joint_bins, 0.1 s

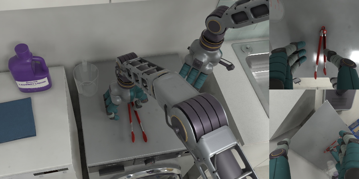R joints 14 20 -11 114 -23 39 -97, 541 -455 239, 0 0 -100, 0 100 0, 202, tips 0 -119 232, 37 116 235, 0 116 235, -37 116 235. L joints -34 82 -15 56 -1 53 77, 754 -249 50, -1 -2 -100, -70 -72 2, 75, tips 0 55 233, 37 -48 235, 0 -48 235, -37 -48 235. Torso joints 227. Camera 447 317 1212, 24 -49 -84, -83 -55 9

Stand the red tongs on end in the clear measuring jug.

128 128 128 128 128 128 128 255 128 128 128 128 128 128 128 128 128 128 128 128 128 126 128 129 128 128 128 99 128 128 128 128 128 128 128 128 128 128 128 128 128
